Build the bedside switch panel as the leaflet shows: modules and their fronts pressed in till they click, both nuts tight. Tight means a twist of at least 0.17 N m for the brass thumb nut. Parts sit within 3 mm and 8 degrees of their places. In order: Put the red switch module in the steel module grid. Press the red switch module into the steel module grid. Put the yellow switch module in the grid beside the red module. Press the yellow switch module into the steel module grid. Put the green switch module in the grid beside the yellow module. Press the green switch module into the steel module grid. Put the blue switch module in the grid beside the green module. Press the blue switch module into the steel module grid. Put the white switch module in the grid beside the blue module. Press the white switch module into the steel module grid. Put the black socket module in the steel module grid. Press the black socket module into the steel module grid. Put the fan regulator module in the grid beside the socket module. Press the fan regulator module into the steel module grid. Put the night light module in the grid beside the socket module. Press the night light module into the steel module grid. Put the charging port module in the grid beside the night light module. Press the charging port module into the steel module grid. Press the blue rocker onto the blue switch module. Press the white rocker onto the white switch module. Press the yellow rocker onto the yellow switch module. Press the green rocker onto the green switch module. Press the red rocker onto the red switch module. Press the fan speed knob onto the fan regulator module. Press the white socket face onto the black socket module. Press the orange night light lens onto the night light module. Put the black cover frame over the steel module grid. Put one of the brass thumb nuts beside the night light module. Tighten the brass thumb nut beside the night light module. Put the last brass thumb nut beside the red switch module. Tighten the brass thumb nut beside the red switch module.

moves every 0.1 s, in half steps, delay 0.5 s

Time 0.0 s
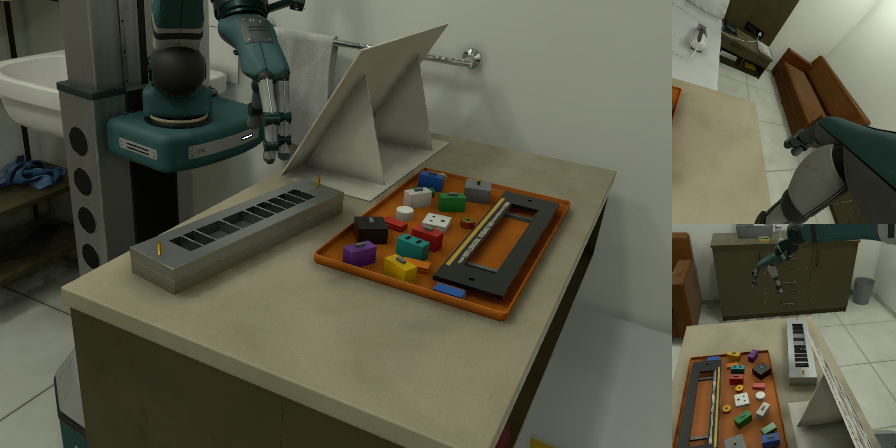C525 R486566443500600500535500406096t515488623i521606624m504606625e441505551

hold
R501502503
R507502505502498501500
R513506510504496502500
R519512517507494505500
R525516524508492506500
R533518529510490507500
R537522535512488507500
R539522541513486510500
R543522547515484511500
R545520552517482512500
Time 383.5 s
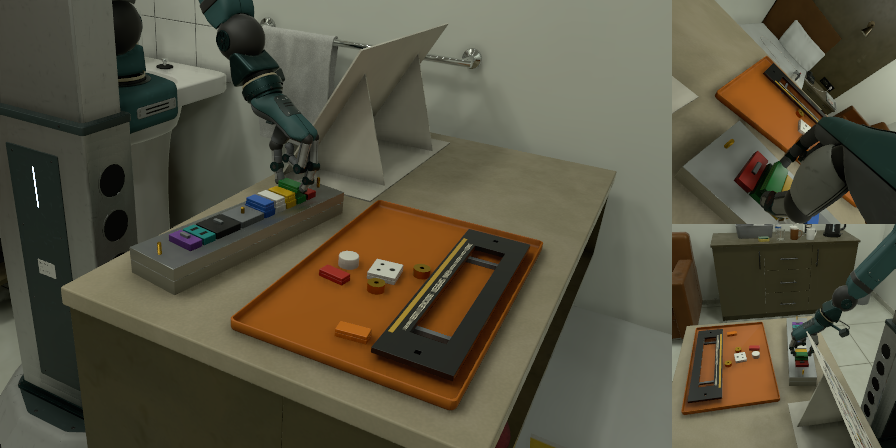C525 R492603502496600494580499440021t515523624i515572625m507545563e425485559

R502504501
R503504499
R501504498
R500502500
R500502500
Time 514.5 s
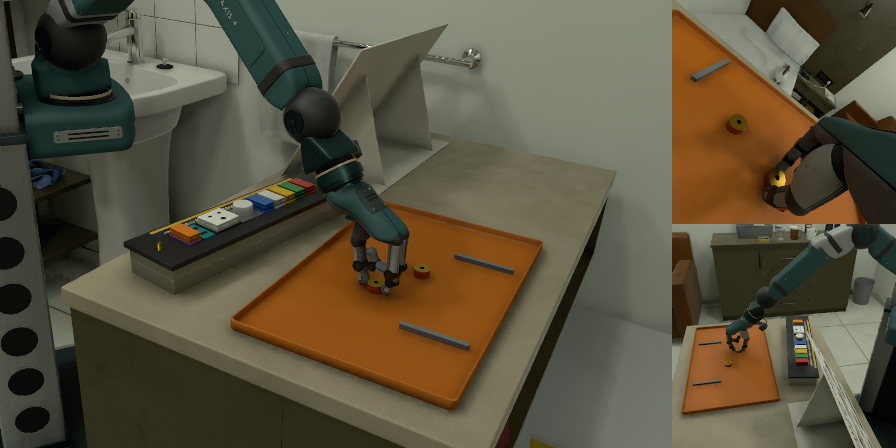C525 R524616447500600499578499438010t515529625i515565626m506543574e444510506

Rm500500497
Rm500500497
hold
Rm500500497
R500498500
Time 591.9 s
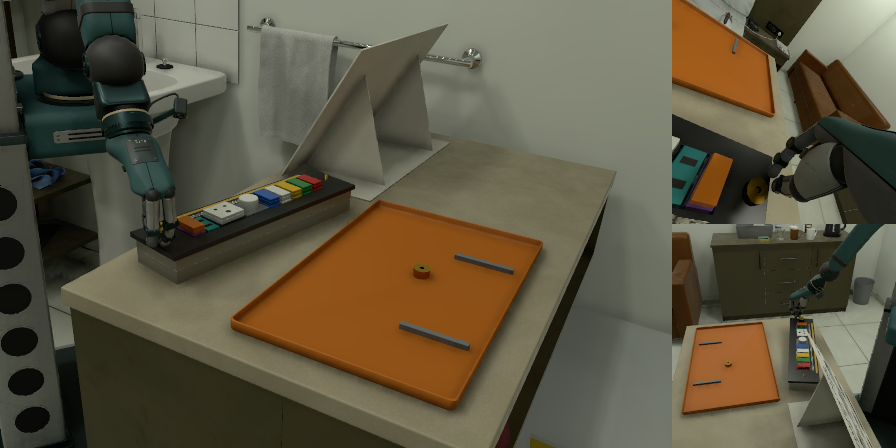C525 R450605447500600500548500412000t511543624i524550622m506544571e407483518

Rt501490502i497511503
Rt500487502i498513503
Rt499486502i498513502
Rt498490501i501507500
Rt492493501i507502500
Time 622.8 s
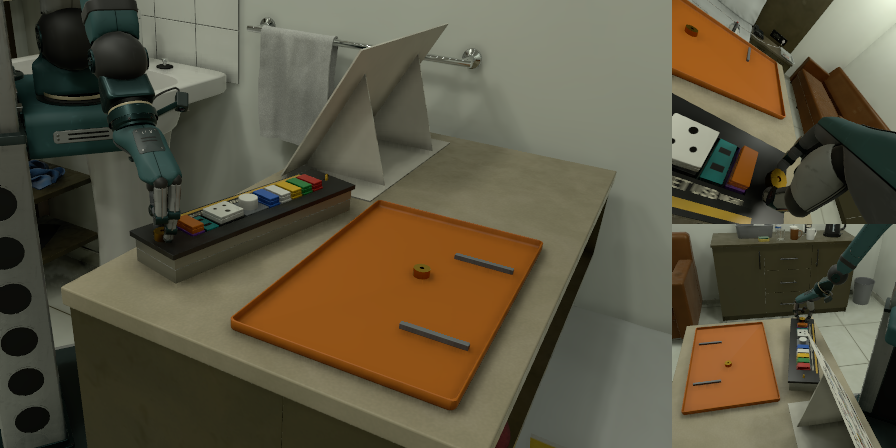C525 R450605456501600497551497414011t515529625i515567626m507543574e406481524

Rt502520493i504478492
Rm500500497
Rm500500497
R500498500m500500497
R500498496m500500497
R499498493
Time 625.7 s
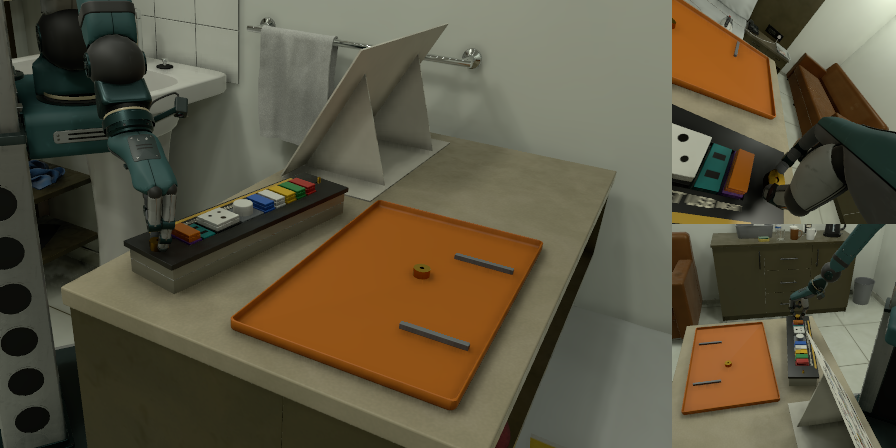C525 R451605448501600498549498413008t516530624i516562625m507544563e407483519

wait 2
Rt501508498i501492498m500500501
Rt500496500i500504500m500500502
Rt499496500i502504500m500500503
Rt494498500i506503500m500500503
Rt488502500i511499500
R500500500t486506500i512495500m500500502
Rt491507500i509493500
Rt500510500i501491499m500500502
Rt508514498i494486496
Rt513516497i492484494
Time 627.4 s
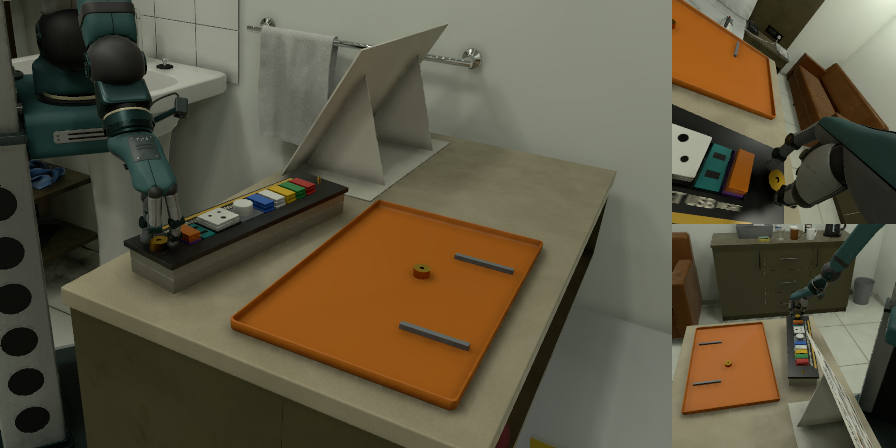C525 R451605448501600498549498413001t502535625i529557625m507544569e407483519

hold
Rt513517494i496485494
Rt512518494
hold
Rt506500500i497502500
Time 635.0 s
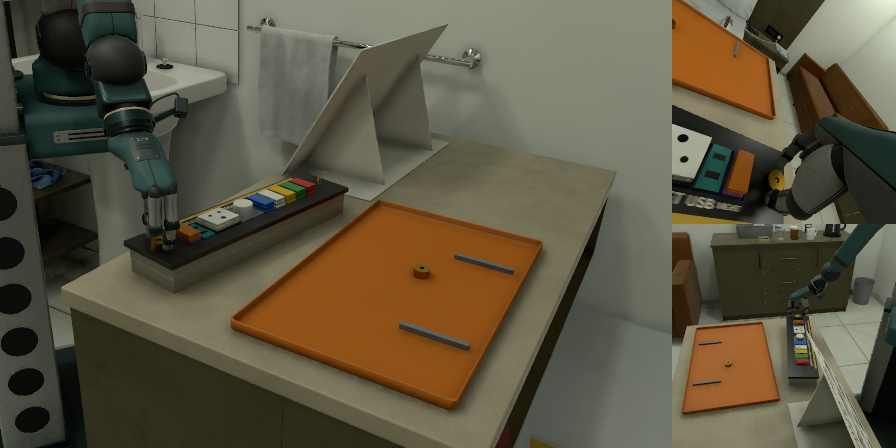C525 R451605448501600498549498413015t513526624i518567625m507544570e407483519

Ri500494500
Rt501507498i501494498
Rt501514497i501490497m500500497
Rt501512497i501493497
Rt500509498i501494498m500500497
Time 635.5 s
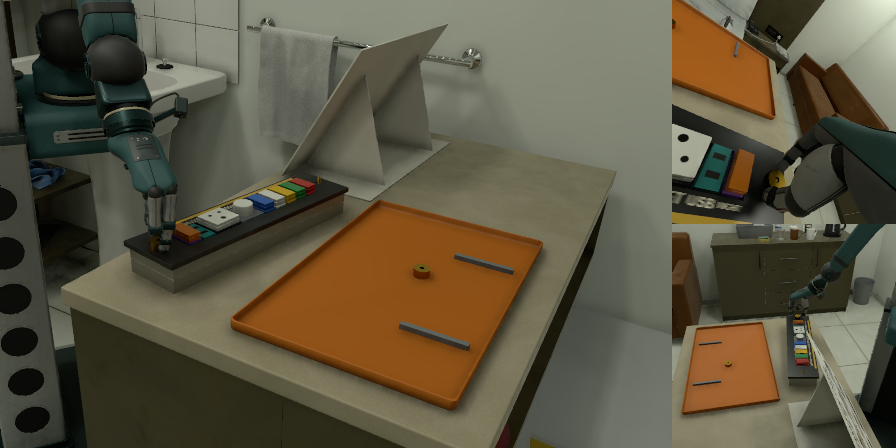C525 R451605448501600498549498413011t515528625i516565626m507543574e407483519

Rt500508498m500500497
Rm500500497
Rm500500497
hold
Rm500500497
hold
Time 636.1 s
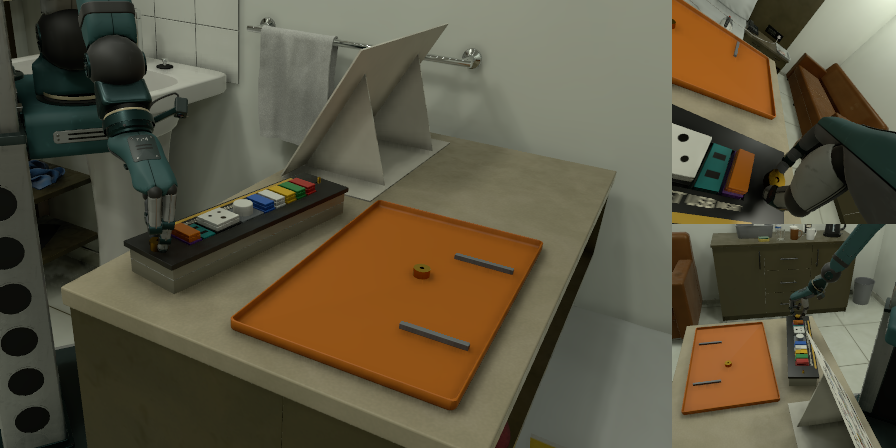C525 R451605448501600498549498413009t515529624i515563625m507543571e407483519

hold
Rm500501498
hold
hold
hold
hold
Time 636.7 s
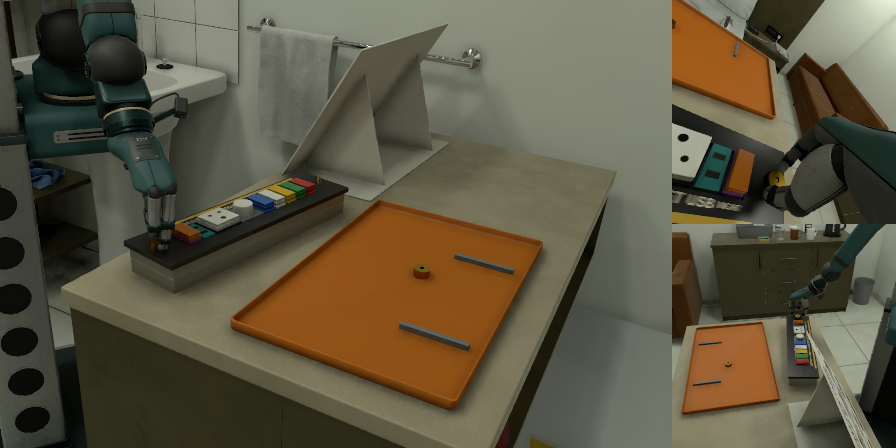C525 R451605448501600498549498413010t515529624i516564625m507544565e407483519

Rt501510497i502490497m500500501
Rt500497500i500503500m500500502
Rt499495500i501505500m500500503
Rt494497500i506504500m500500503
Rt488501500i511499500
Rt485506500i513494500m500500502
Rt489508500i509492500
Rt499510500i502491499m500500502
Rt508514499i494487497
Rt513515498i492485495
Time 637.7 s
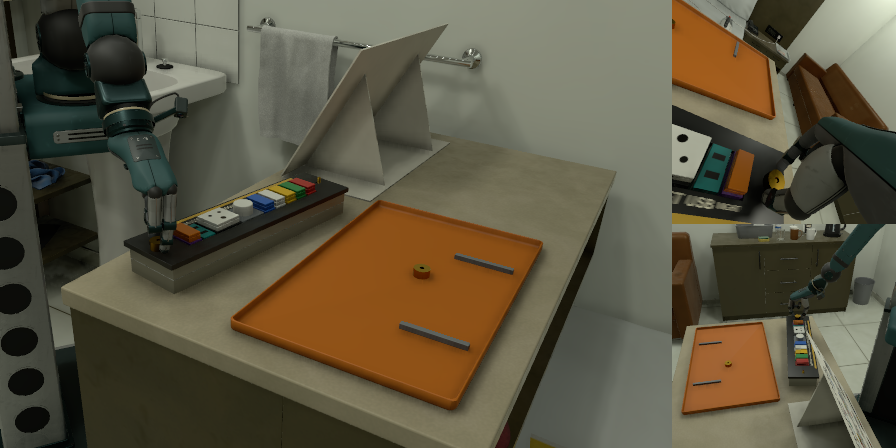C525 R451605448501600498549497413016t514525624i518567625m507545566e407483519

Rt515510499i494489496
Rt514510498
Ri494489495m500500501
Rt513512497i493489495
Rt514513496
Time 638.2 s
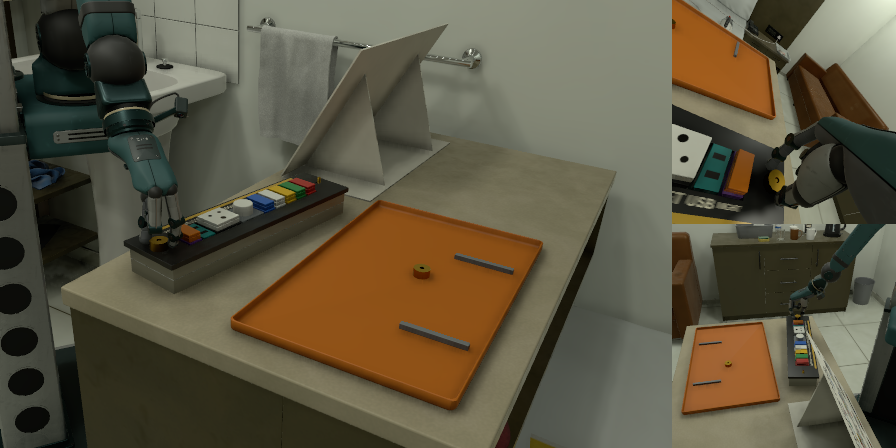C525 R451605448501600498549498413001t501535625i529557625m507544569e407483519

Rt515514495i494488494
hold
Rt515515495i496486495
Rt515516495i498486495
Rt511498501i496504501
Rt510495500i497506500
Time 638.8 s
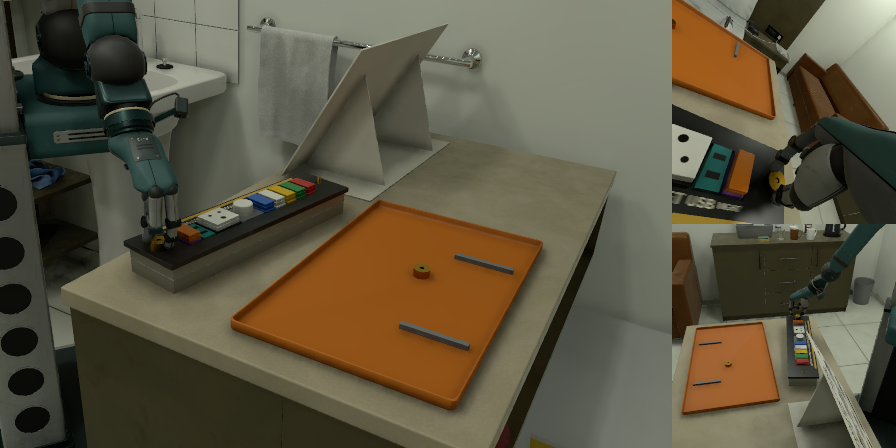C525 R451605448501600498549498413004t505533624i523559625m507545570e407483519

Rt509495500i498506500
Rt499497500i503503500
Rt490500500i509500500
Rt485505500i514496500
Rt486508500i513493500
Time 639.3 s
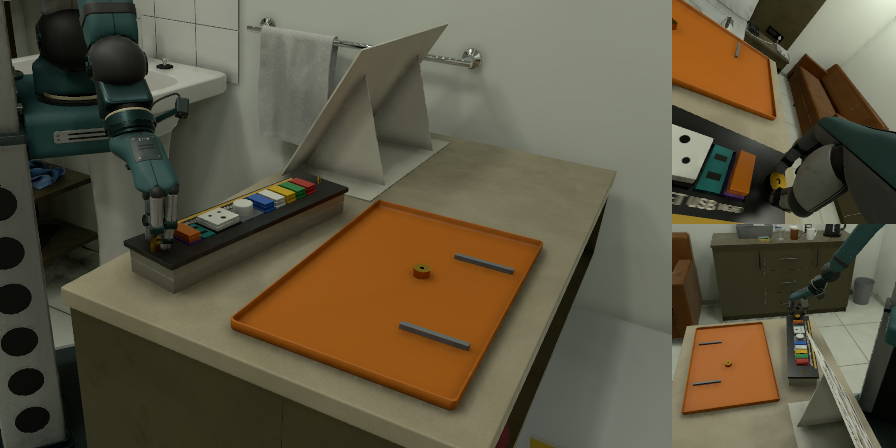C525 R451605448501600497549497413009t508529624i517562626m507545570e407483519

Rt494509500i506492499
Rt504512499i497488497
Rt512515498i492485495
Rt515511499
hold
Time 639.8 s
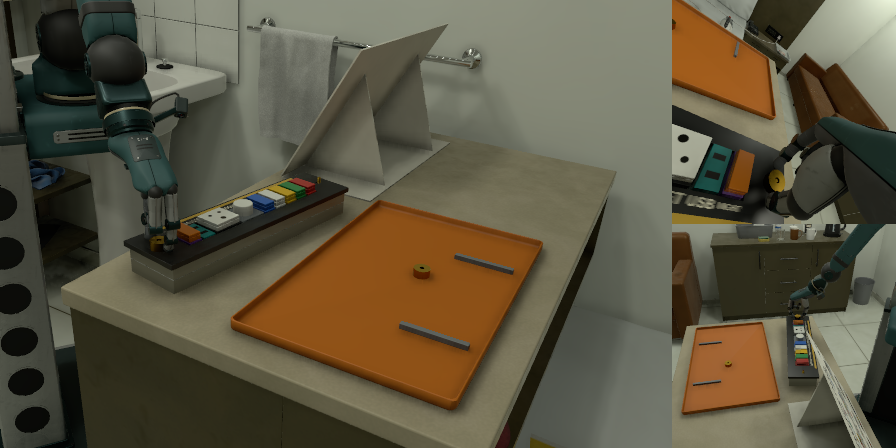C525 R451605448501600498549498413016t509525624i521567626m507545570e407483519

Rt513510498i494489496
Rt513512496
Rt513513496i493488495
Rt514514495
Ri494487494
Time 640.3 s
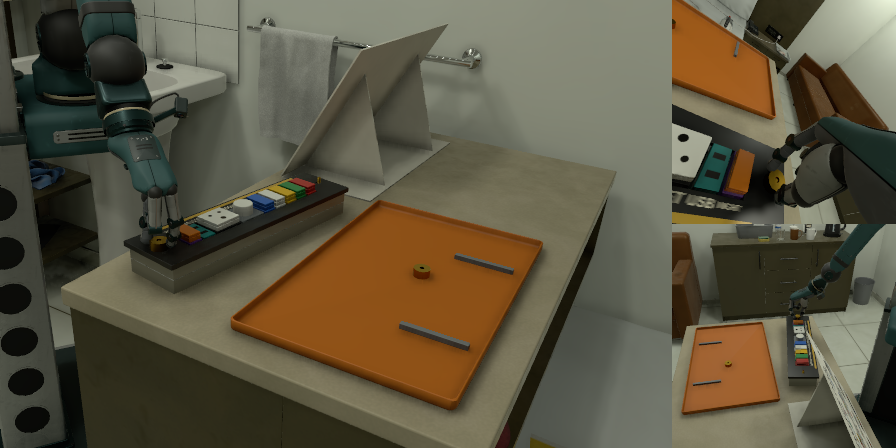C525 R451605448501600498549498413002t503534625i528557625m507545570e407483519

Rt515515495
Rt514516495i497486495
Rt510498500i497503500
Rt510496500i498505500
Rt508495500i498506500
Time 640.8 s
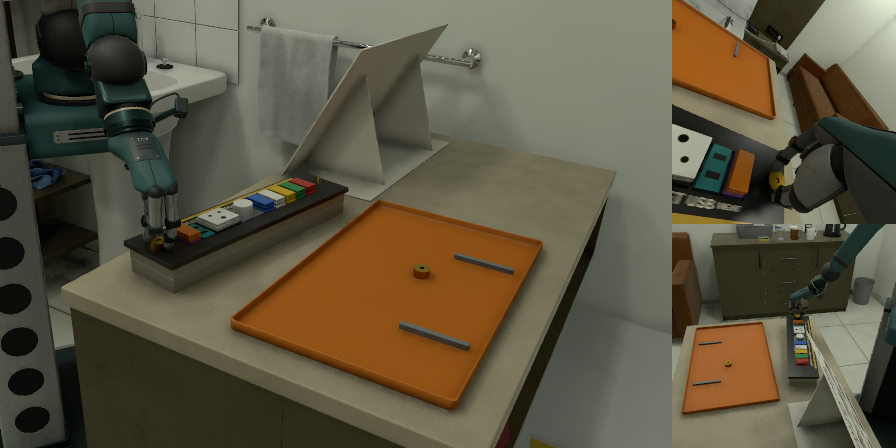C525 R451605448501600498549497413005t506532624i522559625m507545570e407483519

Rt501497500i500504500
Rt493499500i507502500
Rt487503500i513497500
Rt485507500i514493500
Rt490508500i509492500
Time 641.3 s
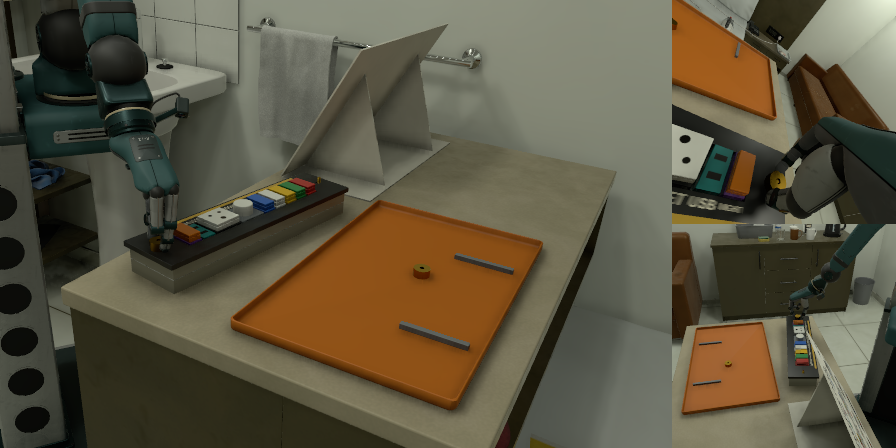C525 R451605448501600498549498413013t514527624i516564625m507545570e407483519

Rt500511500i501490499
Rt509515498i494486496
Rt513516497i492484494
Rt514510499i493489496
Rt514509499
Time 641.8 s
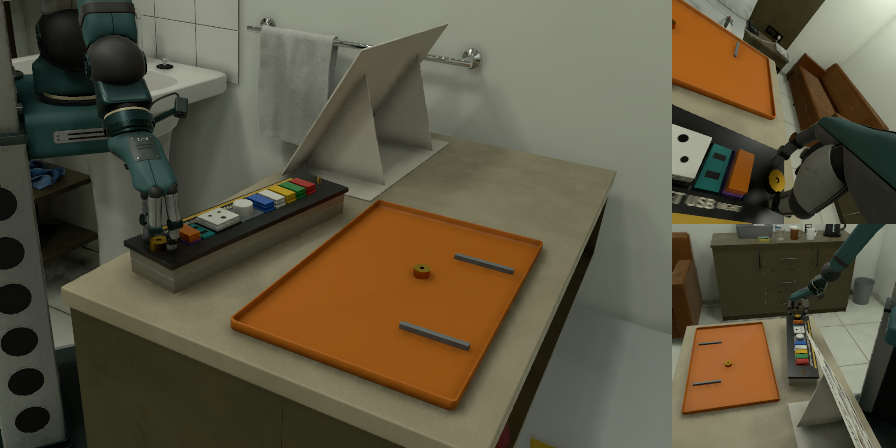C525 R451605448501600498549498413012t504527624i528565626m507545570e407483519

Rt514510498i493489495
Rt514512496i494489494
Rt514513495i493488494
Rt514515495
Rt514516495i495487495
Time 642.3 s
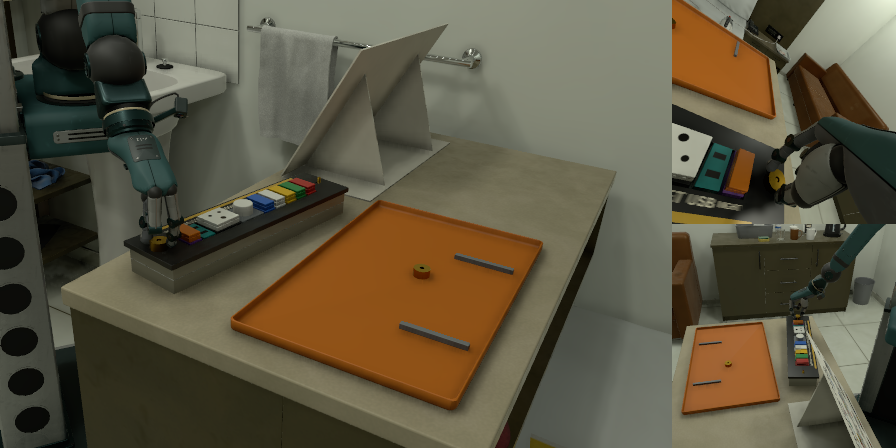C525 R451605448501600498549498413000t502535624i528556625m507545570e407483519

hold
Rt514517495
Rt510498500i497504500
Rt510495500i497507500
Rt508495500
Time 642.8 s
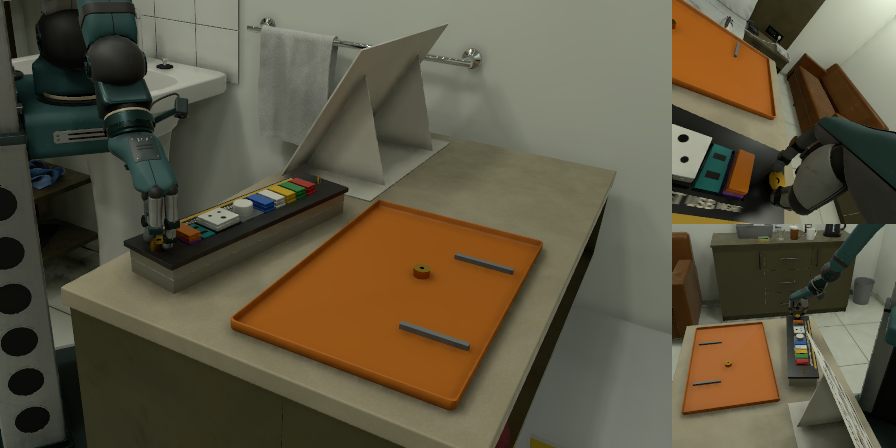C525 R451605448501600498549498413006t506531624i521560625m507545570e407483519

Rt498498500i504503500
Rt489501500i511499500
Rt485506500i515495500
Rt487507500i512493500
Rt496509500i504491499
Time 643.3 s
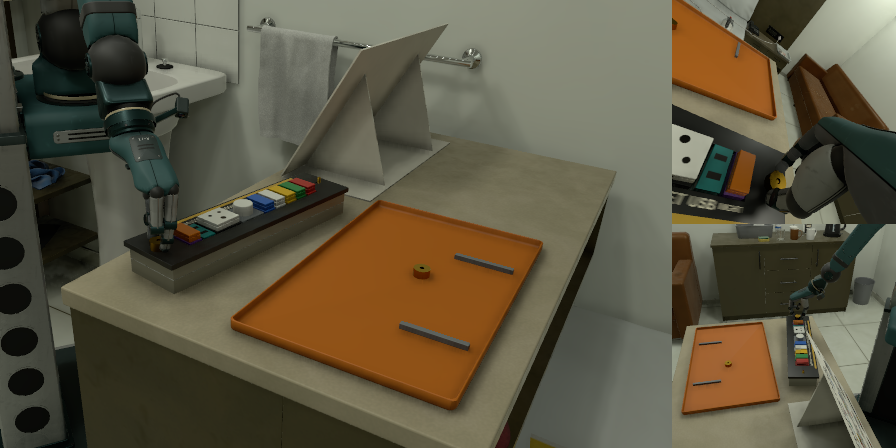C525 R451605448501600498549498413013t514527624i515565625m507545570e407483519

Rt506513499i496487497
Rt512516498i491484495
Rt514510499i493489497
hold
Rt514511498i494489496
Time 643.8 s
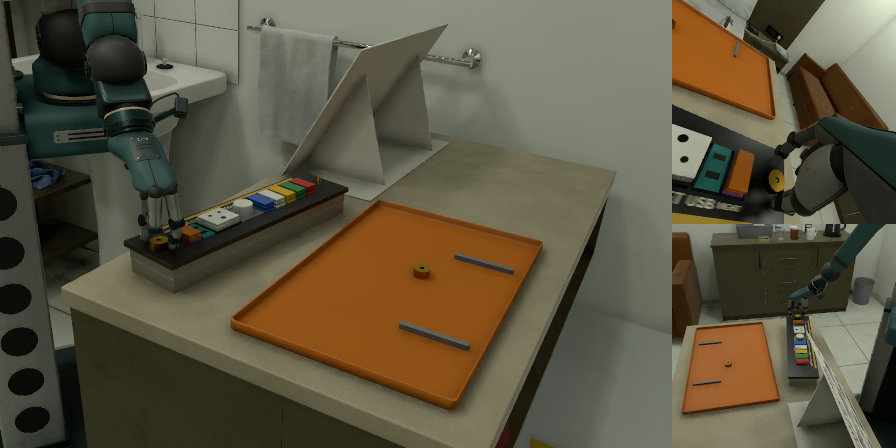C525 R451605448501600498549498413010t501529624i530563626m507545570e407483519

Rt513512496i494489494
Rt514513495i494488494
Rt514514495i494488494
Rt514515495
Rt514516495i496486495
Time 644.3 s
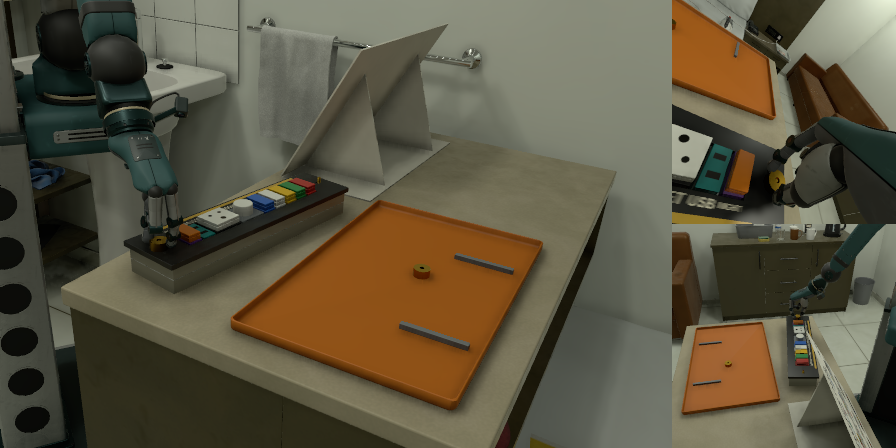C525 R451605448501600498549497413003t504533625i527557626m507545570e407483519

Ri498486495
Rt510498500i497503500
Rt510496500i498505500
Rt508495500i498507500
Rt500497500i501504500
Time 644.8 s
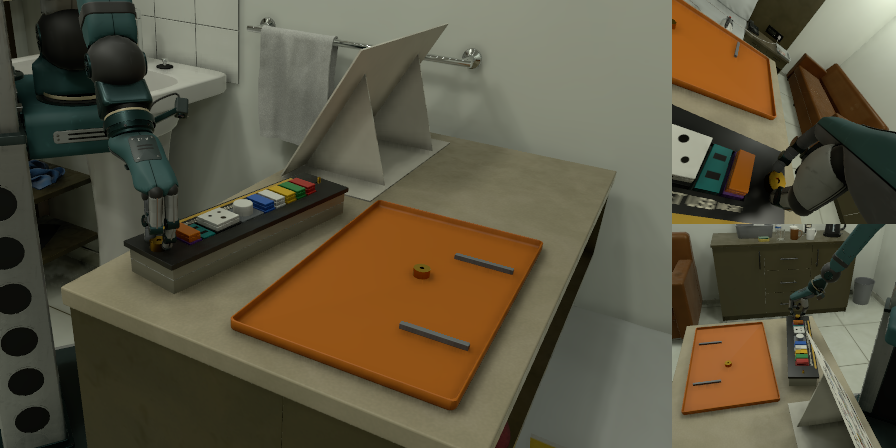C525 R451605448501600498549498413007t507531624i520560625m507545570e407483519

Rt491499500i508501500
Rt485504500i513496500
Rt485508500i514493500
Rt492509500i507492500
Rt503512499i499489498
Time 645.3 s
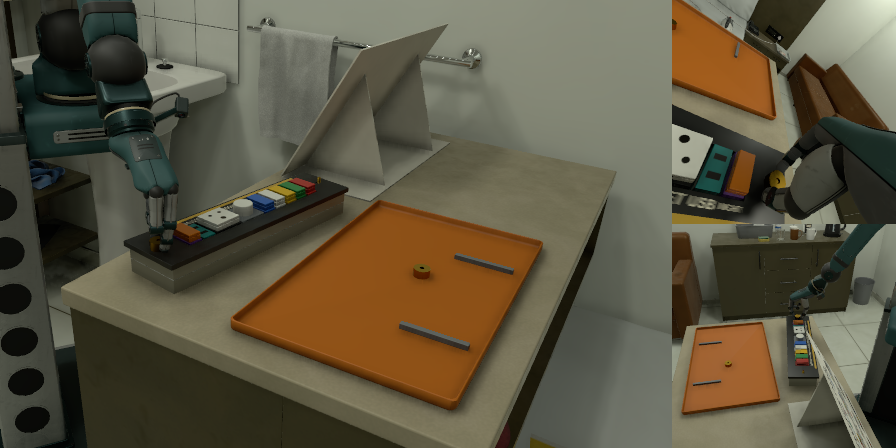C525 R451605448501600498549497413014t516526624i515566625m507545570e407483519

Rt511515499i493485496
Rt513515498i492485495
Rt514510499i494489496
Rt514510498
Ri494489495
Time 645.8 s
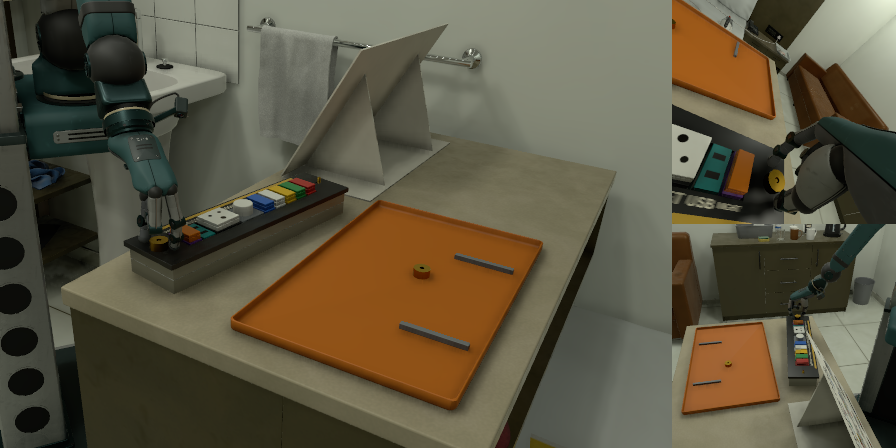C525 R451605448501600498549498413007t499531624i531562626m507545570e407483519

Rt513512497
Rt513513496i493489494
Rt513514496
Rt513514495
Rt514515495i497487495
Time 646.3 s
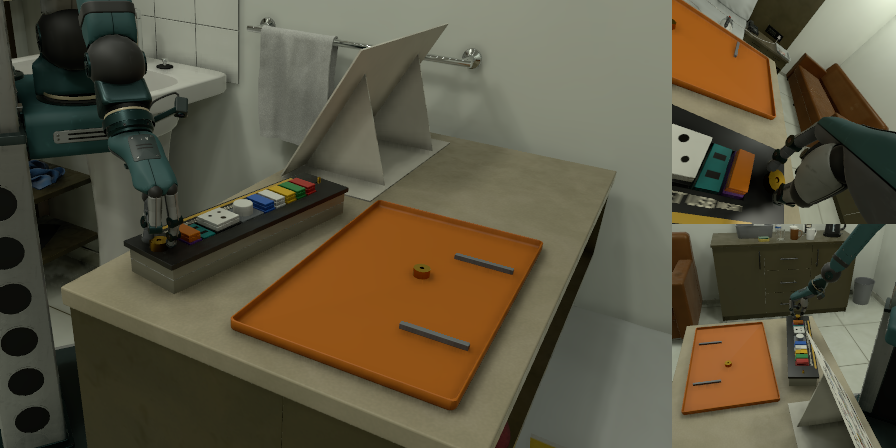C525 R451605448501600498549498413002t504533625i528557625m507545570e407483519

Ri497487495
Rt504497500i498505500
Rt504494500i500507500
Rt502495500i501506500
Rt497499500i505502500
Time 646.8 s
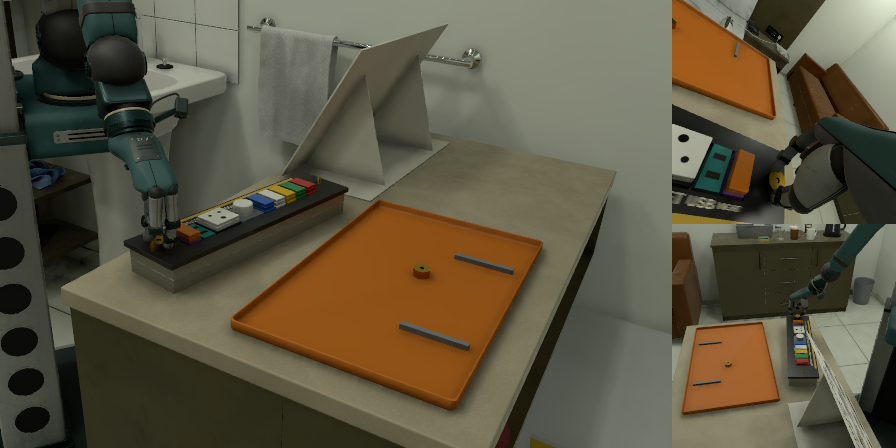C525 R451605448501600498549498413005t506532624i522560625m507545570e407483519

Rt492503500i509498500
Rt490506500i510495500
Rt493507500i507494500
Rt500509500i500492499
Rt508513499i494487497
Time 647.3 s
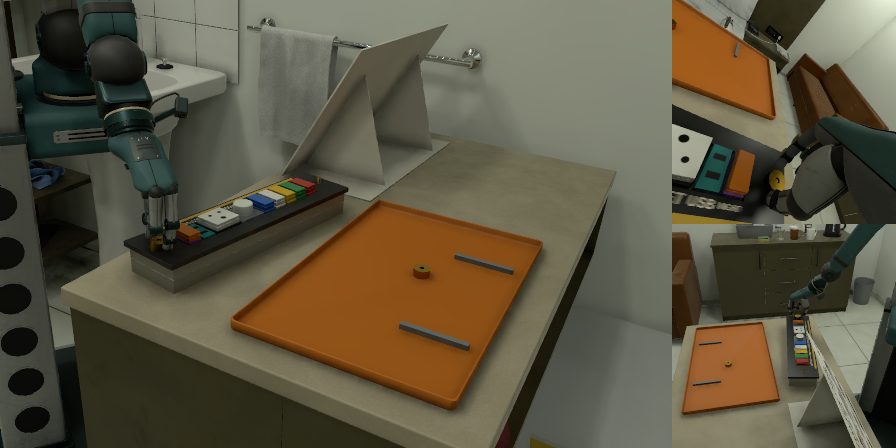C525 R451605448501600498549497413014t510526624i520566625m507545570e407483519

Rt512515498i491484495
Rt514510499i493489497
hold
Rt514510499i495490496
hold
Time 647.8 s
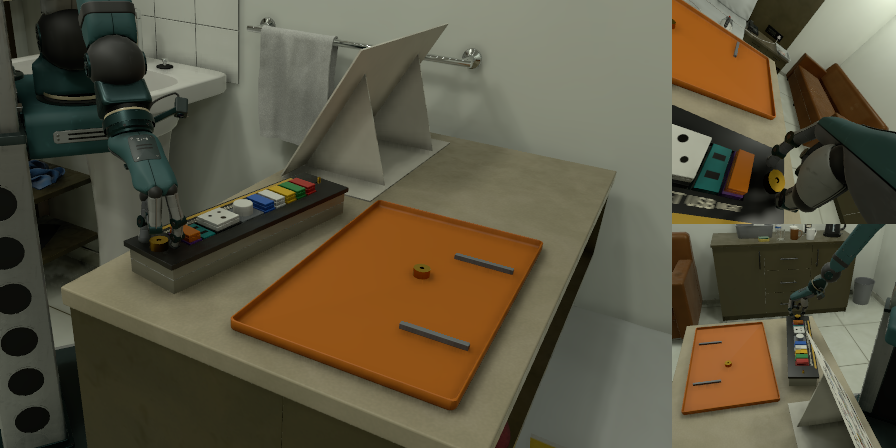C525 R451605448501600498549498413004t500533624i531560625m507545570e407483519

Rt513512497
hold
Ri495489495
hold
hold
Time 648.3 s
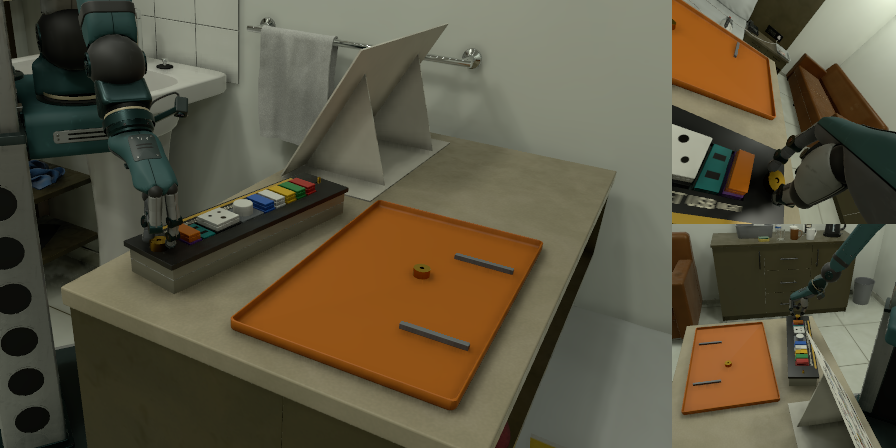C525 R451605448501600498549498413004t504533625i526558626m507545570e407483519

Rt508515496
Rt503507498i500496498
Rt499498500i503504500
Rt498496500i503506500
Rt502495500i500506500
Rt506495500i495505500
Rt510496500i491504500
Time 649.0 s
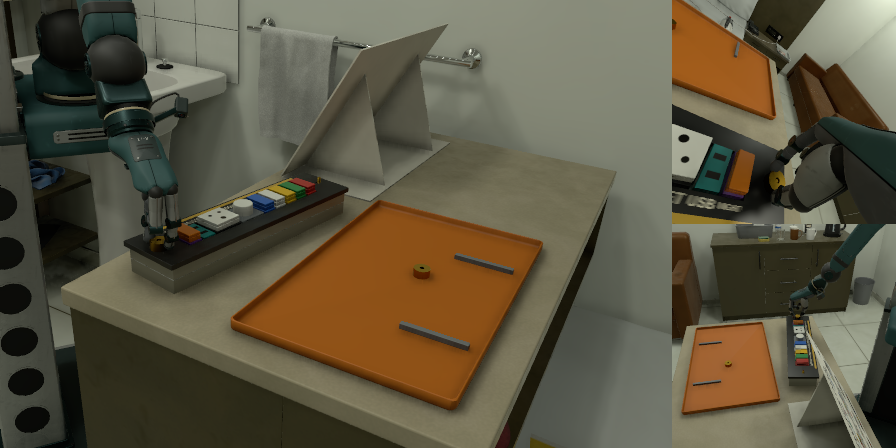C525 R451605448501600498549498413005t505532624i524559625m507545570e407483519

Rt509497500i491502500
Rt499500500i500500501m500500501
Rt502500500i498501500m499499504
Rt502500500i497501500
Ri497501500
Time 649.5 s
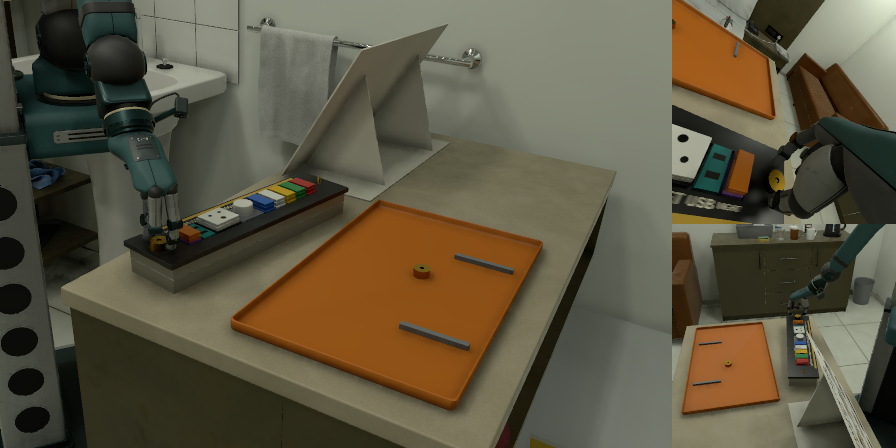C525 R451605448501600498549498413013t506527624i524566625m507545570e407483519

R502500501499498502500i499500500
R502500501496492505500
R501500503494488508500
R500500504493484510500
R500500504493482512500
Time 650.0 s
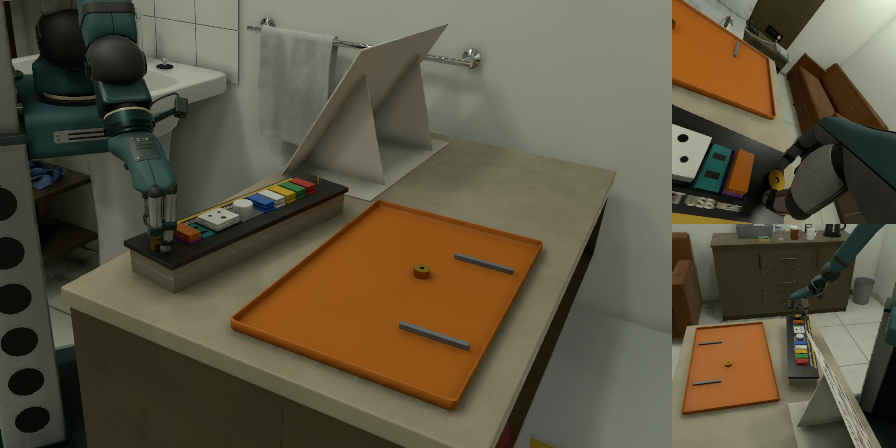C525 R451605448501600498549498413016t514525624i516569625m506544574e407483519

R501500503493482510500
R502500501494486508500
R502500501495490507500
R500502500497494503500
hold
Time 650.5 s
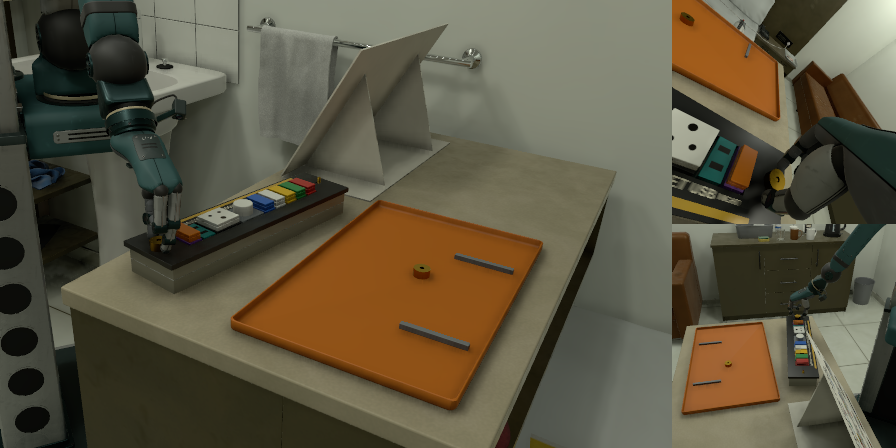C525 R451605449495600493558497418016t515525624i516569625m506543574e407483520

R500500500
hold
Rt500505500i499495500
hold
Rt500505500i500495500
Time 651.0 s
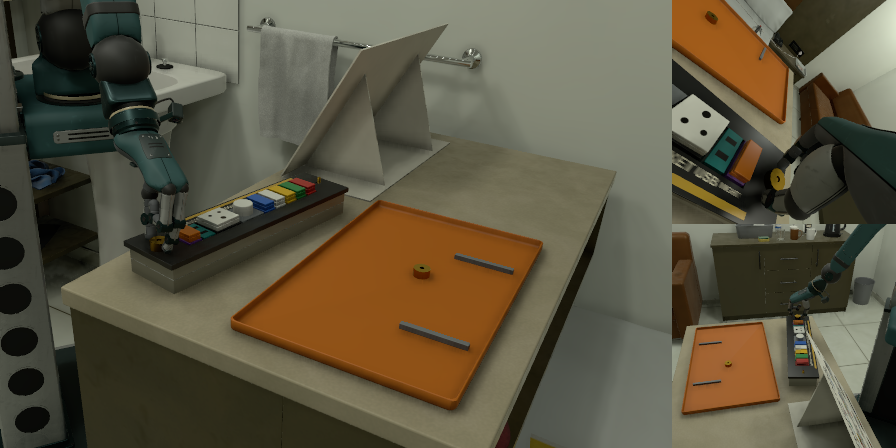C525 R451605449490599488566497425016t515525624i516569625m506543574e408483520

Rt500499500i500498500
Rt501512497i502486496m500500499
Rt502525491i504475490m500500497
Rt504534485i506467484
Rm500500497
Ri506468485m500500497
Rm500500497
Rm500500497
hold
